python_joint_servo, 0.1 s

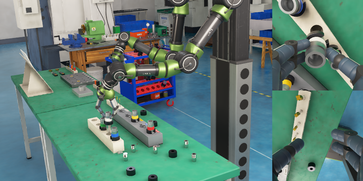R joints 41 1 117 35 -95 128, 424 -437 204, 0 0 -100, -93 -36 0, 42, tips 0 -30 145, 12 29 147, -12 29 147. L joints -9 32 64 23 -62 143, 704 79 152, 0 0 -100, 75 -66 0, 23, tips 0 20 145, 12 -20 146, -12 -21 147. Torso joints 786. Base. Camera 1254 1669 781, -39 -87 -29, -90 43 -6
right.servo_j([0.721, 0.018, 2.036, 0.610, -1.660, 2.232])
right.gripper.move(0.042)
right.move_thumb(0.000, -0.030, 0.145)
right.move_index(0.012, 0.029, 0.147)
right.move_middle(-0.012, 0.029, 0.147)
left.servo_j([-0.164, 0.559, 1.113, 0.398, -1.084, 2.502])
left.gripper.move(0.023)
left.move_thumb(0.000, 0.020, 0.145)
left.move_index(0.012, -0.020, 0.146)
left.move_middle(-0.012, -0.021, 0.147)
torso.move(0.786)
base.move(0.000, 0.000, 0.000)

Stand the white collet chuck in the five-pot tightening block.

right.servo_j([0.722, 0.017, 2.035, 0.610, -1.659, 2.231])
right.gripper.move(0.043)
right.move_index(0.012, 0.030, 0.147)
left.servo_j([-0.223, 0.534, 1.217, 0.505, -1.259, 2.312])
left.gripper.move(0.008)
left.move_thumb(0.000, 0.003, 0.139)
left.move_index(0.012, -0.007, 0.142)
left.move_middle(-0.012, -0.007, 0.142)
